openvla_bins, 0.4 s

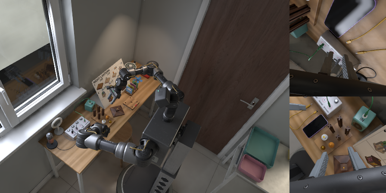R -292 33 1951, -50 71 50, -52 -71 48, 50. L -437 269 1868, -65 4 76, -25 93 -26, 24. Base. Camera 1744, 15 -64 -76

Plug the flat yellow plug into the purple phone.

128 128 128 128 128 128 117 118 138 140 96 124 173 55 128 128 128
